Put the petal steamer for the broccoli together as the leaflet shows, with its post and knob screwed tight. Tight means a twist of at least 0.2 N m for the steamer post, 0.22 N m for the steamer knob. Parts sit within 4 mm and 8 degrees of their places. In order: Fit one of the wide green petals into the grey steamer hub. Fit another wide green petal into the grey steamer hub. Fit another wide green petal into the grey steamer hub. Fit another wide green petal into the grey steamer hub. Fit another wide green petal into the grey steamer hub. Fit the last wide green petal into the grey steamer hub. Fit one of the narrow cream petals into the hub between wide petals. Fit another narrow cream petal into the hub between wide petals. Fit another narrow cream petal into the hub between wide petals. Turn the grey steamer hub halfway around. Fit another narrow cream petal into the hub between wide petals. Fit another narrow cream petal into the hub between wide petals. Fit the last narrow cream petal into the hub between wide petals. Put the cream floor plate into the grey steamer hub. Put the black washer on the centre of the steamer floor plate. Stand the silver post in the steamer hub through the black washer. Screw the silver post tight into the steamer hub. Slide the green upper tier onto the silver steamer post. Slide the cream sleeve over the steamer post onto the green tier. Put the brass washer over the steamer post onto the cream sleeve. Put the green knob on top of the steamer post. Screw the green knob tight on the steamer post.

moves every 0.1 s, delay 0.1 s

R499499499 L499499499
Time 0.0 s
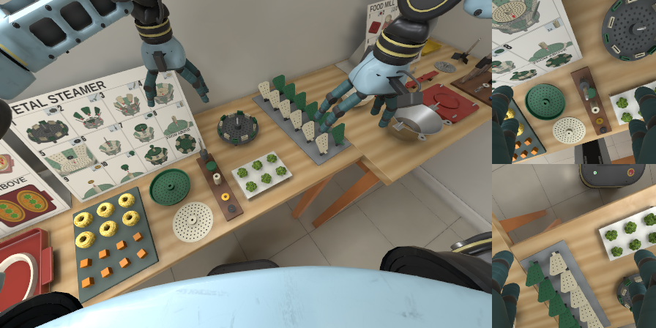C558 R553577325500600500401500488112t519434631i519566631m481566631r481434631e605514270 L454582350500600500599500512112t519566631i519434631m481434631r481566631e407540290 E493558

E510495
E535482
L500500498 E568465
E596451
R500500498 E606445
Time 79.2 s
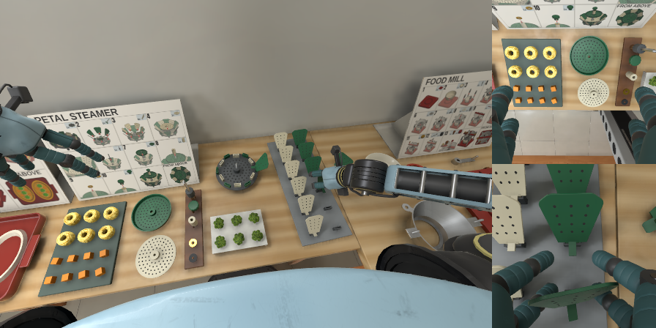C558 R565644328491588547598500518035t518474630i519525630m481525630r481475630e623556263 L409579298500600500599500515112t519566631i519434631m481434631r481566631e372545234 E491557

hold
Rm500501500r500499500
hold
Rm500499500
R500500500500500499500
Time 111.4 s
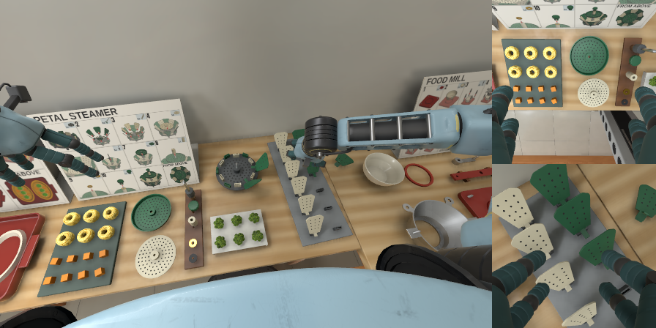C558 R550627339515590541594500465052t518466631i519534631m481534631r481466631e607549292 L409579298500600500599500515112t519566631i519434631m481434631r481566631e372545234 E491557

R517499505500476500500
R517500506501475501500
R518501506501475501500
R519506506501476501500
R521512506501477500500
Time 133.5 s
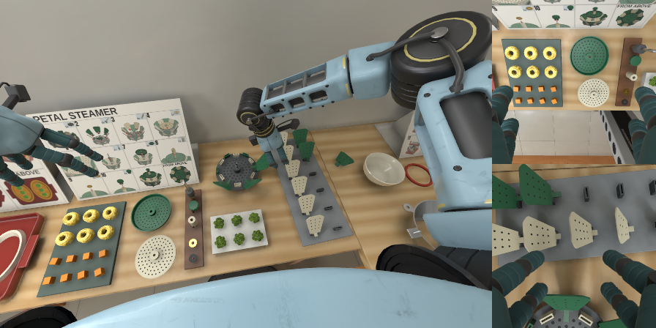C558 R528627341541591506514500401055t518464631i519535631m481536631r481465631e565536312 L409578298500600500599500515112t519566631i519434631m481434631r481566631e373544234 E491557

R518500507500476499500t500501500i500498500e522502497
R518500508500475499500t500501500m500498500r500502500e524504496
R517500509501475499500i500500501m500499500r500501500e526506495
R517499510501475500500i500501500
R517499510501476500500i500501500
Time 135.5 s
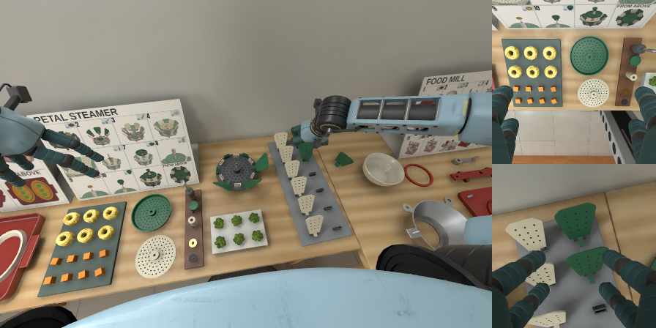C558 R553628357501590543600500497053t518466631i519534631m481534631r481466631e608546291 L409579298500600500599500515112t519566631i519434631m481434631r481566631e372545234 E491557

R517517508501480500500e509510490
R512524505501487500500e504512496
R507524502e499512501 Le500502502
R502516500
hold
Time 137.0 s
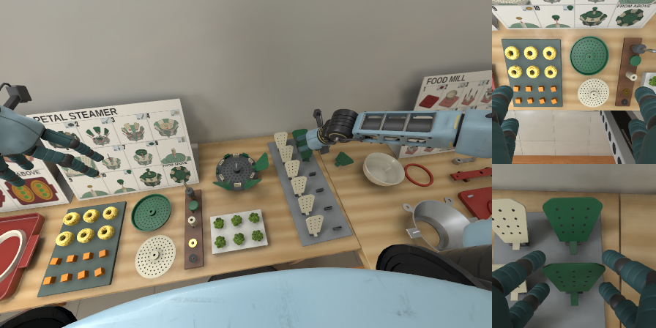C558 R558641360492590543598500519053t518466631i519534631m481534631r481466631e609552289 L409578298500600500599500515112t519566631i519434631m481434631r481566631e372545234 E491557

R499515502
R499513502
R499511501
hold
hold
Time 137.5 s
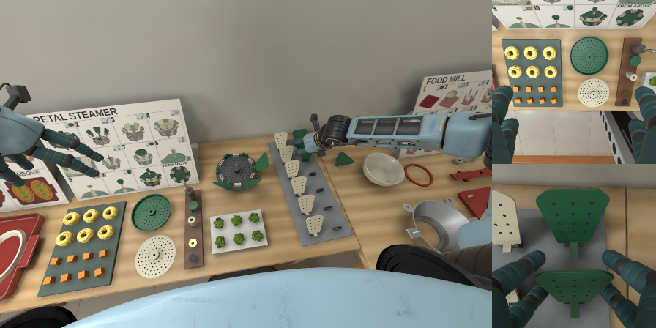C558 R558647362492590543598500519053t518466631i519534631m481534631r481466631e607554292 L409578298500600500599500515112t519566631i519434631m481434631r481566631e372545234 E491557

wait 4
R499500499
hold
hold
hold
R501499500t500505500i500495500m500496500r500504500
R502499501t500501500i500498500m500498500r500502500
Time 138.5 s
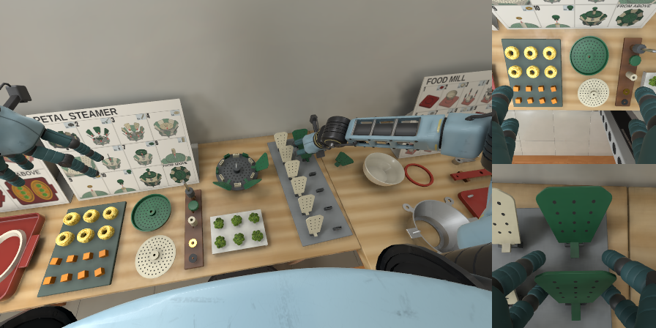C558 R558647362492590543598500519053t518466631i519534631m481534631r481466631e607554292 L409578298500600500599500515112t519566631i519434631m481434631r481566631e372545234 E491557

Rt500504500i500496500m500496500r500504500
Rt500501500
Rt500503500i500497500
Rt500501500m500498500r500502500
R500498499t500501500
R500497499m500499500r500501500
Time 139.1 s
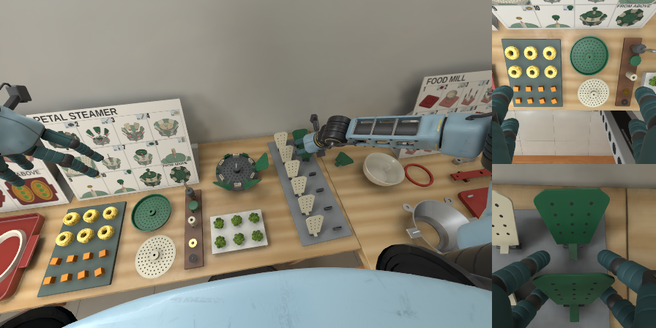C558 R558647362492590543598500519044t518470631i519530631m481530631r481470631e607554292 L409578298500600500599500515112t519566631i519434631m481434631r481566631e372545234 E491557

R500495499
R501493498
R501492498
R501492498m500499499
R501491499
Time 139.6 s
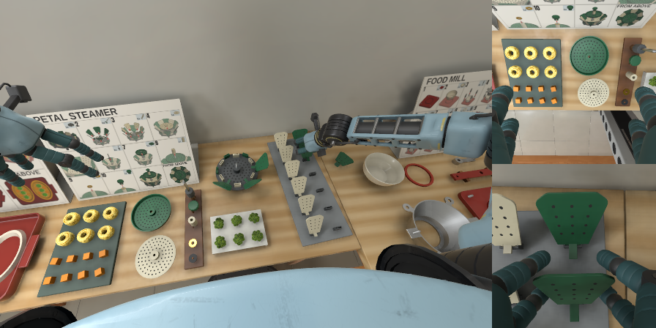C558 R558645362492590543598500519043t518470631i519529631m481530631r481470631e607554291 L409578298500600500599500515112t519566631i519434631m481434631r481566631e372545234 E491557

R501491499m500498499
R500492499
R500494499r500501500
hold
Rr500502499
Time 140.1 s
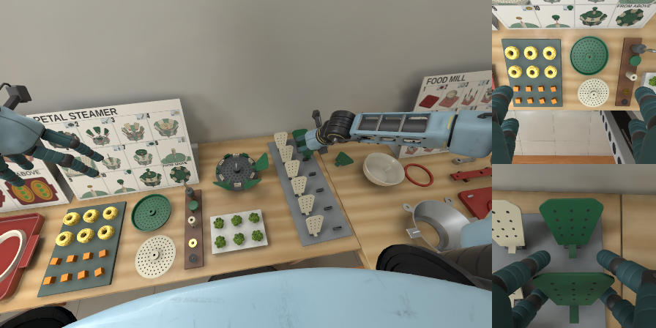C558 R558642362492590543598500519043t518470631i519529631m481530631r481470631e608553291 L409578298500600500599500515112t519566631i519434631m481434631r481566631e372545234 E491557

Rm500499500
hold
hold
hold
R501495499m500498501r500501500
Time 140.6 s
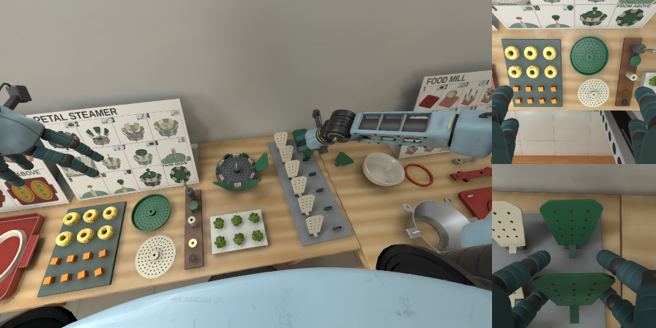C558 R558642362492590543598500519043t518470631i519529631m481530631r481471631e608553290 L409578298500600500599500515112t519566631i519434631m481434631r481566631e372545234 E491557

R501489499
R501481500
R501474500m500498500r500501501
R501468500500499500500
R500464499499498500500
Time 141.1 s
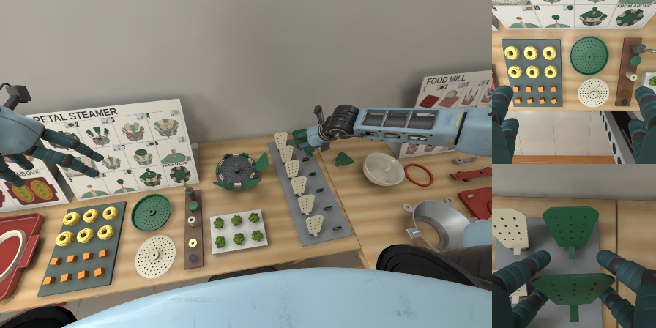C558 R559636362492590543598500519043t518470631i519529631m481529632r481470631e610550288 L409578298500600500599500515112t519566631i519434631m481434631r481566631e372545234 E491557

R497462498499494500500r500502500e506487492
R492464497500490500500e504487494
R482473495500485500500m500499499
R473483494500482500500
R465492492500480500500
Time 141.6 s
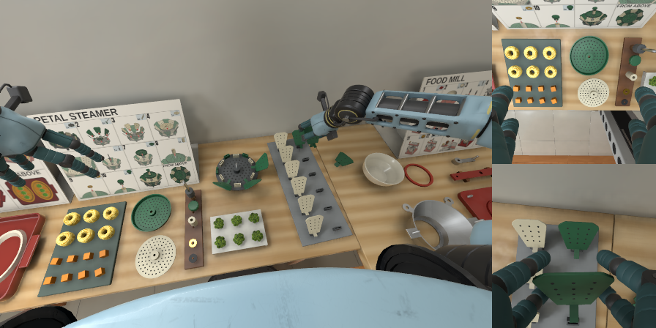C558 R556624361488590542596500528043t518470631i519529631m481529632r481470632e612547286 L409579298500600500599500515112t519566631i519434631m481434631r481566631e372545234 E491557

R462497491500480501500
R461500490500481501500r500503499
R460500490501482501500
R460500490501482501500
R460500490501482500500
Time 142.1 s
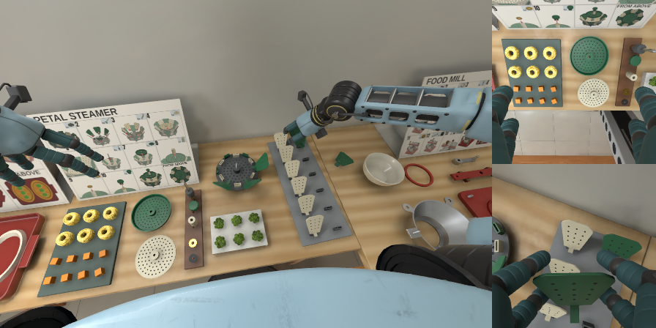C558 R541622358477590537585500553043t518470631i519529631m481530631r481471631e609546290 L409579298500600500599500515112t519566631i519434631m481434631r481566631e372545234 E491557

R460500490500482500500m500498500e481497518
R459500490500483501500r500501500e480497518
R459499490500483501500
R460500489500483501500
R460499489500483501500
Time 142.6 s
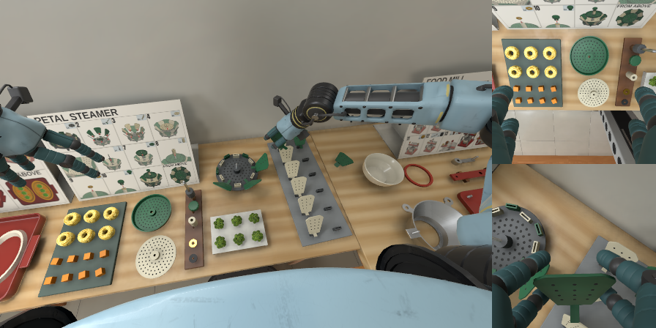C558 R524622355468590531570500572043t518470631i519529631m481530631r481471631e601546297 L409579298500600500599500515112t519566631i519434631m481434631r481566631e372545234 E491557

R460498489500484501500
R460499489500484501500r500501499
R461500489501484500500
R462499490501484501500m500498500
R463499490501484501500r500501500
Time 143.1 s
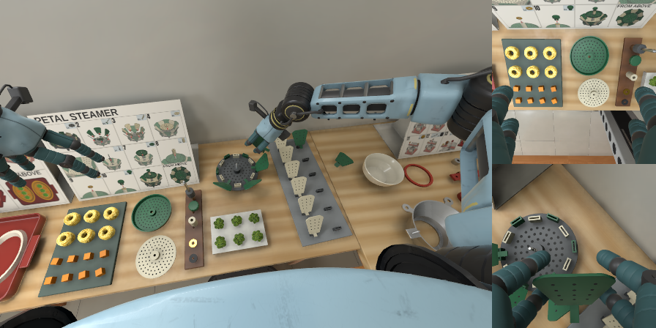C558 R508622351461589523551500586043t518470631i519529631m481530631r481471631e592546304 L409579298500600500599500515112t519566631i519434631m481434631r481566631e372545234 E491557

R463499489500484501500e474502512
R463499489500484501500
R463499488500484501500
R464499488500484501500m500498499
R464499487501484501500
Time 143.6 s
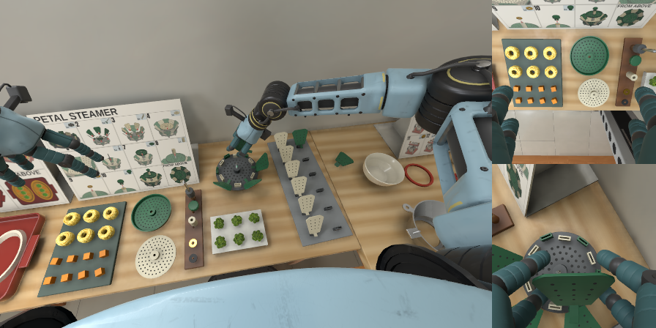C558 R492622347457589514530500595043t518470631i519529631m481529631r481470631e582547309 L409579298500600500599500515112t519566631i519434631m481434631r481566631e373545234 E491557

R463499487501484501500
R462498486501484500500
R461499487500484500500m500499500
R462503488500484501500r500501501
R465509490500486501500
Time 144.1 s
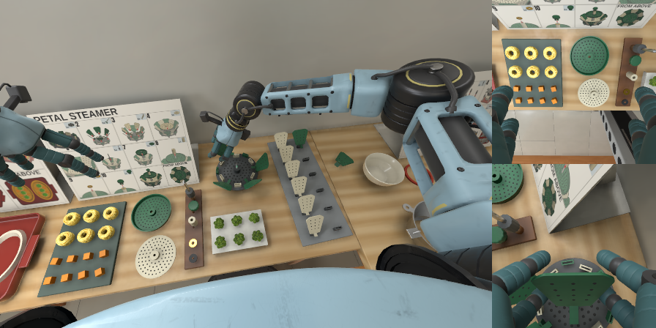C558 R476622341455589504508500600043t518470631i519529631m481529631r481470631e570550312 L409579298500600500599500515112t519566631i519434631m481434631r481566631e373545234 E491557

R476520493500490501500
R488528496r500502500
R497532498
R500530499
R501524499m500499501
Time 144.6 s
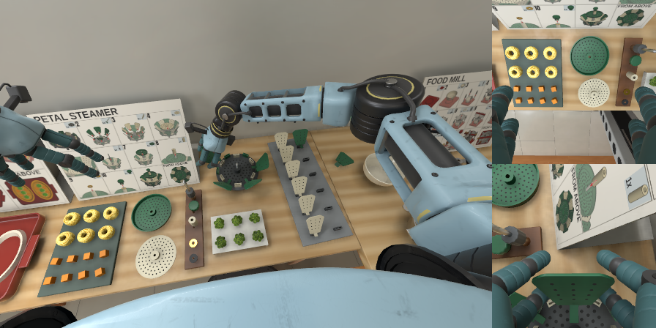C558 R467631339454589497494501600043t518470631i519529631m481529631r481470632e559559312 L409579298500600500599500515112t519566631i519434631m481434631r481566631e373545234 E491557

R501518499r500502499
hold
R501505499m500499500
hold
hold
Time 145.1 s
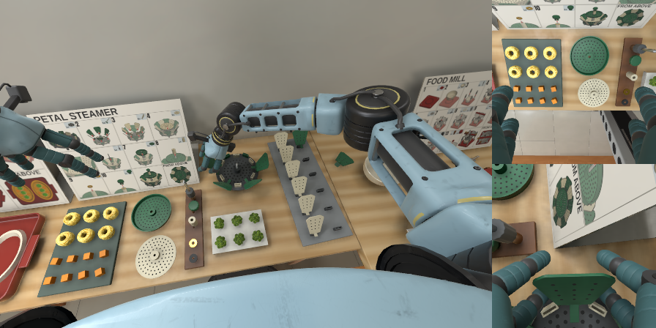C558 R467637339454589497494500600043t518470631i519529631m481530632r481471631e558561312 L409579298500600500599500515112t519566631i519434631m481434631r481566631e373545234 E491557

hold
Rm500499499
hold
R502499499
hold
Rr500501500
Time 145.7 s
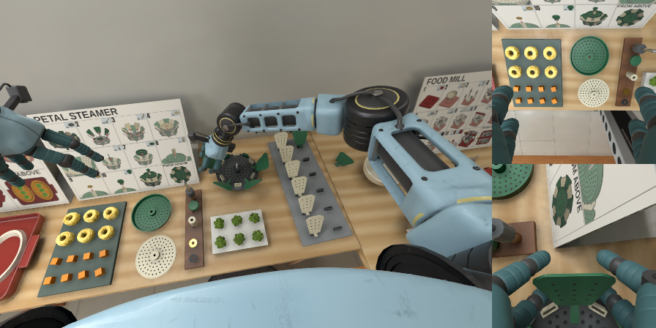C558 R467637339454589497494500600043t518470631i519529631m481530631r481471631e558561312 L409579298500600500599500515112t519566631i519434631m481434631r481566631e373545234 E491557

hold
hold
R501501499
R501503498
R500505498
R500505498
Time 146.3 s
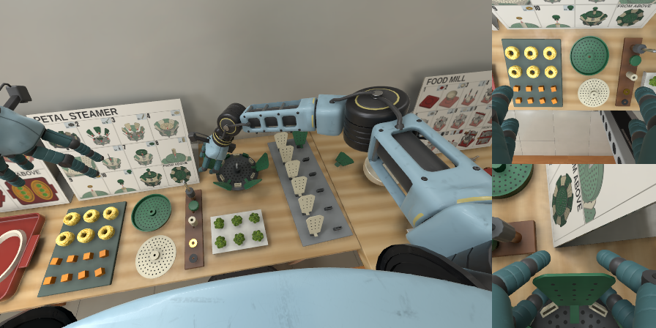C558 R467638339454589497495500600043t518470631i519529631m481530631r481471631e558562312 L409579298500600500599500515112t519566631i519434631m481434631r481566631e373545234 E491557

Rm500498500
Rr500501500
hold
hold
hold
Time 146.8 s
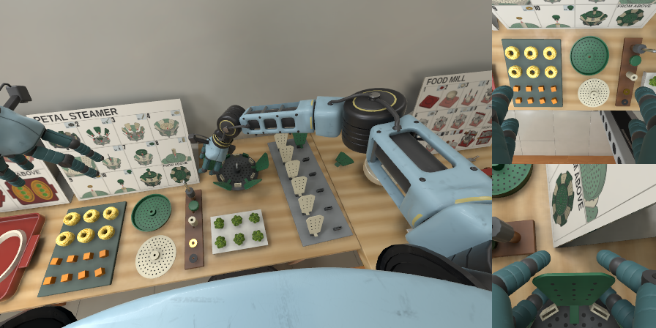C558 R466639339454589497495500600043t518470631i519529631m481529631r481471631e558562312 L409579298500600500599500515112t519566631i519434631m481434631r481566631e373545234 E491557

R501500499m500499500r500501500
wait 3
R500499499
R499499498
hold
R500499499
hold
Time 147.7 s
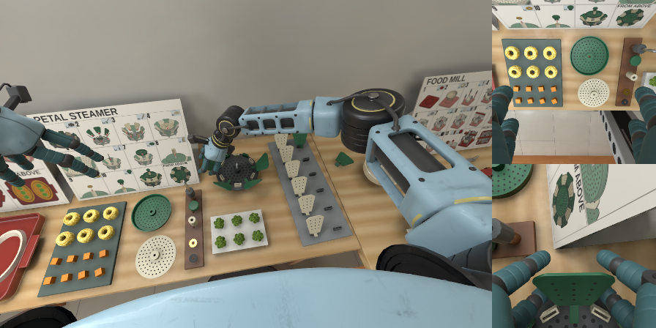C558 R466639339454589497494500600043t518470631i519529631m481529631r481471631e557563312 L409579298500600500599500515112t519566631i519434631m481434631r481566631e373545234 E491557

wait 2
R503500500r500501499
R504500500e500497501
R504501500
R502501499
Rr500501500
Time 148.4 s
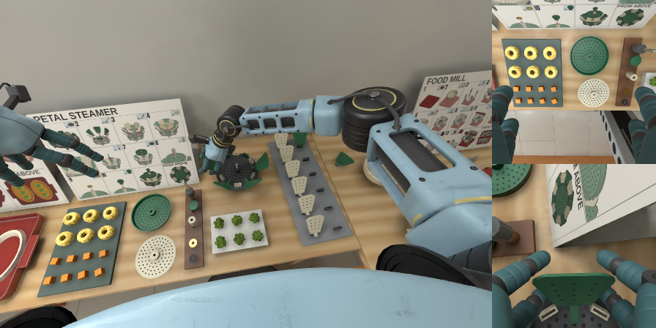C558 R467639339454589497495500600043t518470631i519529631m481529631r481471630e558562312 L409578298500600500599500515112t519566631i519434631m481434631r481566631e373545234 E491557

hold
R501500498
hold
R501500498r500501501
R501501499
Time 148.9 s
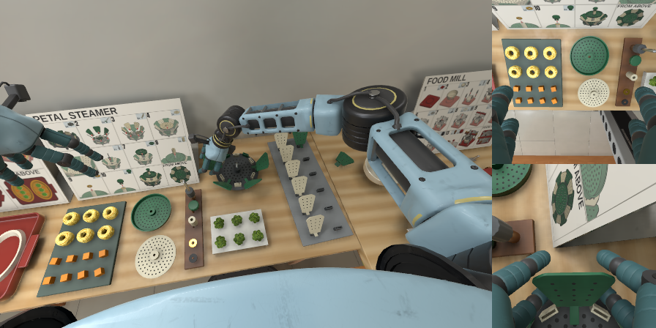C558 R466639339454589497495500600043t518470631i519529631m481529631r481471631e557561312 L409578298500600500599500515112t519566631i519434631m481434631r481566631e373545234 E491557

hold
R502501499
Rm500501500r500500499
hold
Rr500499500
hold
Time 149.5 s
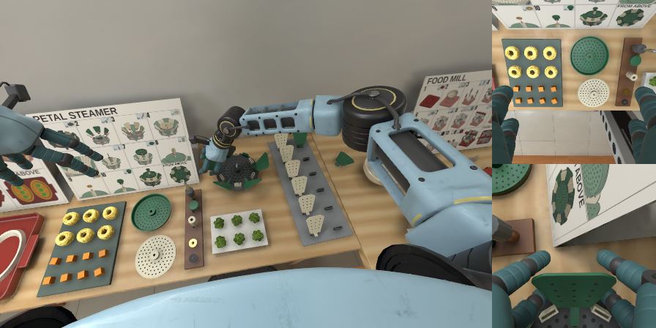C558 R467640339454589497495500600043t518470631i519529631m481529631r481471631e557562312 L409578298500600500599500515112t519566631i519434631m481434631r481566631e373545234 E491557

hold
R501498499
hold
R501496499
R501495499
hold
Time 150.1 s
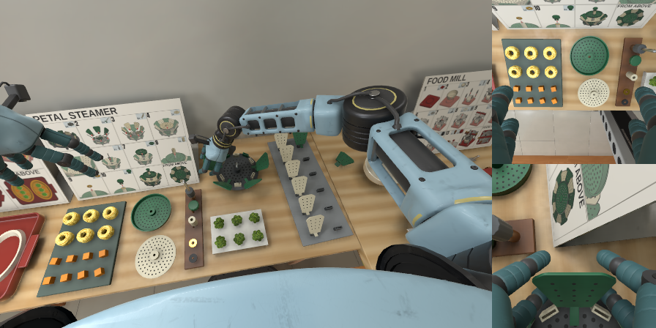C558 R467639339454589497495500600043t518470631i519529631m481530631r481470631e558561312 L409578298500600500599500515112t519566631i519434631m481434631r481566631e373545234 E491557

hold
hold
hold
R500500499
R499500499
R499500499
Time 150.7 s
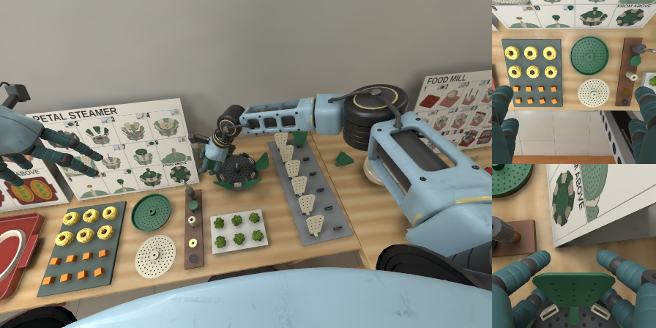C558 R466639339454589497495500600043t518470631i519529631m481530631r481470631e558561312 L409578298500600500599500515112t519566631i519434631m481434631r481566631e373545234 E491557

hold
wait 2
R500500499
R500501499
R500502499
R500502500
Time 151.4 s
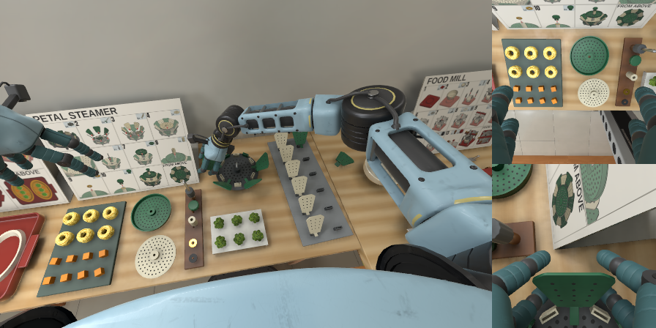C558 R466639339454589497495500600043t518470631i519529631m481530631r481470631e557561312 L409578298500600500599500515112t519566631i519434631m481434631r481566631e373545234 E491557

R501503500
hold
R501502499
hold
hold
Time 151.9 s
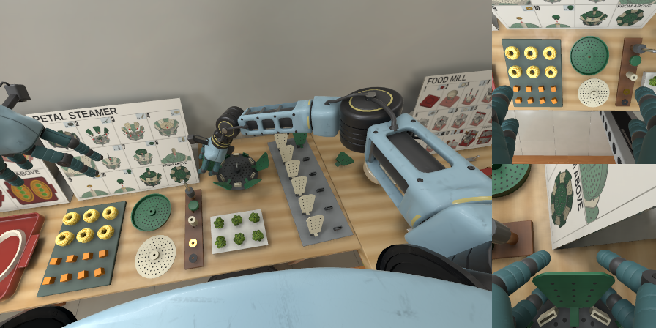C558 R466640339454589497494500600043t518470631i519529631m481530631r481470631e556562312 L409578298500600500599500515112t519566631i519434631m481434631r481566631e373545234 E491557

hold
R501501499
R502503500
R502505499
R502505499
R502505499
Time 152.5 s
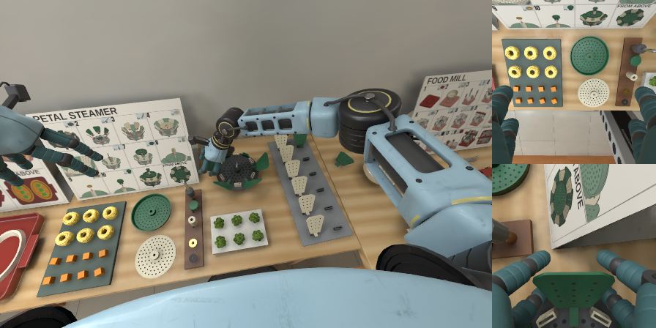C558 R466641339454589497494500600043t518470631i519529631m481530631r481470631e556563312 L409578298500600500599500515112t519566631i519434631m481434631r481566631e373545234 E491557

R502505499i500499500r500501500
R502505499t500501500i500498500m500498500r500502500
R502505499t500503500i500497500m500497500r500503500
R502504499t500501500m500498500
Rt500502500m500498500
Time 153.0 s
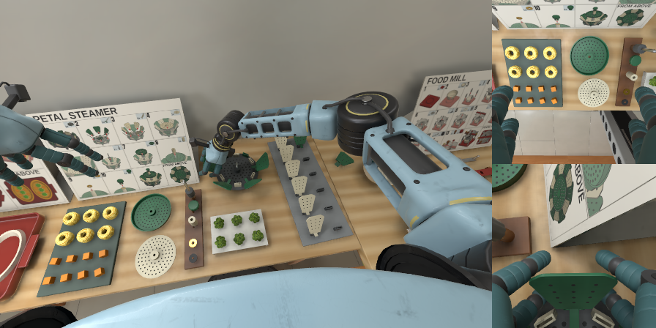C558 R466644339454589497494500600041t518471631i519528631m481529631r481471631e556564311 L409578298500600500599500515112t519566631i519434631m481434631r481566631e373545234 E491557

R501502499i500498500m500498500r500503500
R502502499t500500501i500499500m500499500r500501500
Rt500501500
hold
R501499499i500501500
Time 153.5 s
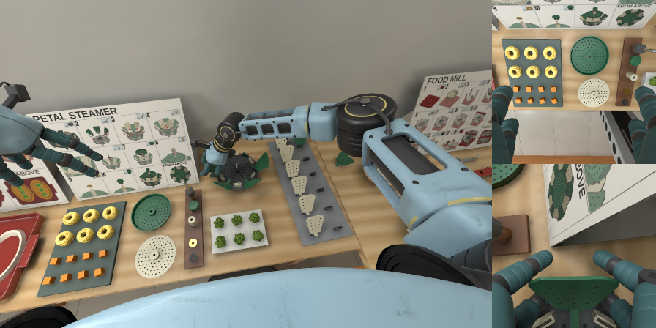C558 R466645339454589497495500600038t518472631i519526631m481527631r481474631e556565311 L409578298500600500599500515112t519566631i519434631m481434631r481566631e373545234 E491557

hold
hold
Rt500489500i500512500m500511500r500488500
hold
Ri500510500m500510500
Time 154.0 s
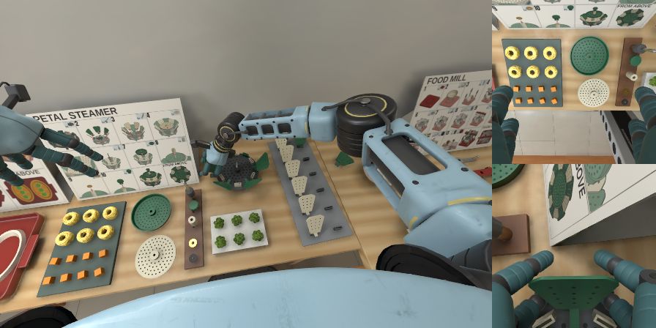C558 R466645339454589497495500600040t518472631i519528631m481528631r481472631e556565311 L409578298500600500599500515112t519566631i519434631m481434631r481566631e373545234 E491557

Rt500496500
hold
hold
R501494499
R501485499
R501471499
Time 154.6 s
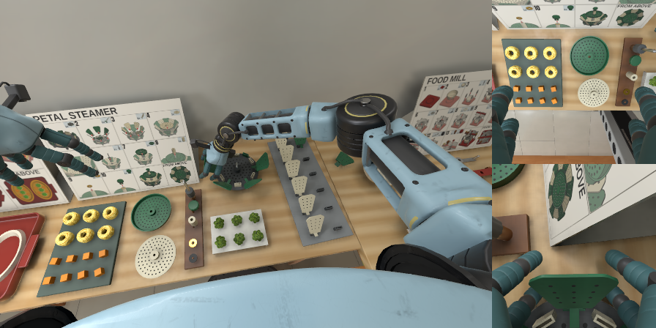C558 R466645339454589497495500600060t518462631i519538631m481537631r481462631e556565311 L409578298500600500599500515112t519566631i519434631m481434631r481566631e373545234 E491557

R501457499
R507453499500503500500
R517458502500510500500
R529471505500516500500
R539484509500521500500
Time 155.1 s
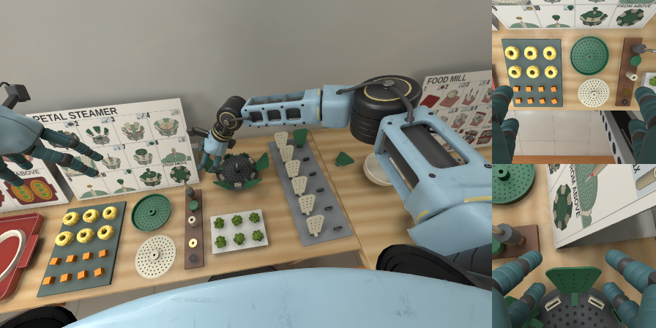C558 R468630339454589500498500600060t518462631i519538631m481538631r481462631e561556313 L409578298500600500599500515112t519566631i519434631m481434631r481566631e373545234 E491557

R545493512500523500500
R548497513499524500500e535484494
R550498514499524499500
R552497515499524499500
R553498516500524499500
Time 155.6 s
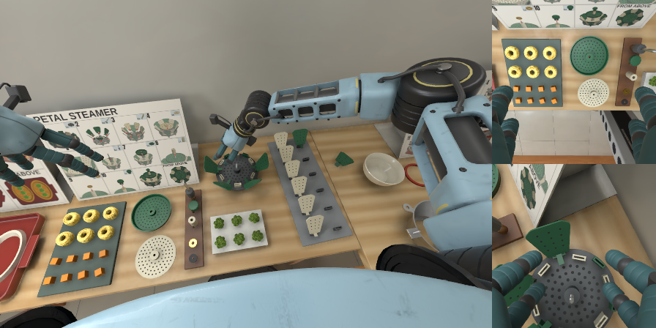C558 R485626344456589514529500596060t518462631i519538631m481538631r481462631e576549311 L409578298500600500599500515112t519566631i519434631m481434631r481566631e373544234 E491557

R552498518500524500500
R552499519500524500500t500501500i500498500m500498500r500502500
R552500519500524499500
R552501520499524499500
R553501520499524499500t500501500i500498500m500498500e522497487
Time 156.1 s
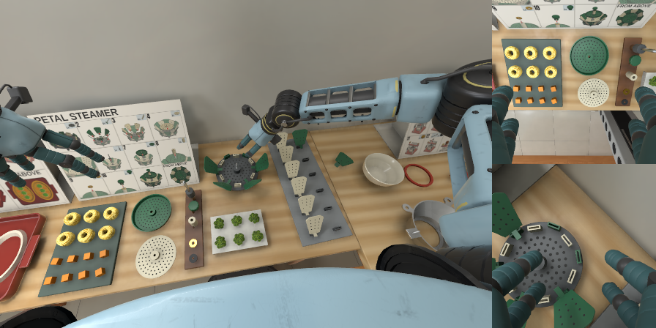C558 R508626353464589529562500578058t518463631i519537631m481536631r481463631e592547304 L409579298500600500599500515112t519566631i519434631m481434631r481566631e372545234 E491557

R554500522500524499500t500501500m500498500r500502500
R554499523500524499500
R555499524500524499500t500501500i500498500m500498500
R555499525500525500500t500501500r500502500
R555500526500524500500t500501500m500498500
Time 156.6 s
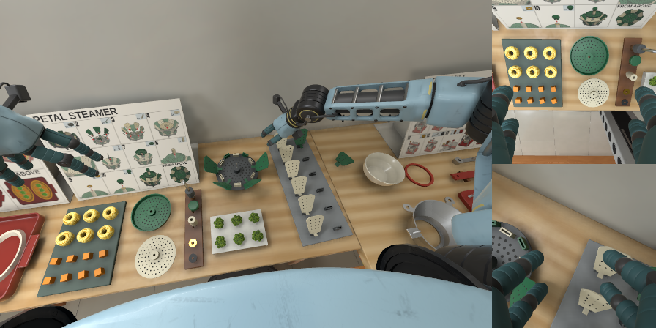C558 R528626362475589537583500556056t518464631i519535631m481535631r481465631e599545300 L409578298500600500599500515112t519566631i519434631m481434631r481566631e372545234 E491557

R555500526500524499500t500501500i500498500r500502500e510500492
R553505527500522499500t500501500m500498500e505501496
R549513527500520499500t500502500i500500499m500501500r500500499
R538522522500515499500t500501500i500501500m500501500
R523528514i500501500r500499500
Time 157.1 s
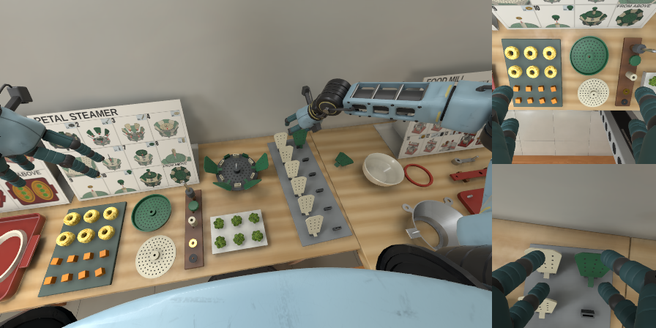C558 R550628373488590543596500526052t518465631i519533631m481533631r481466631e603547296 L409579298500600500599500515112t519566631i519434631m481434631r481566631e372545234 E491557

R510525506
R502517501
hold
hold
hold
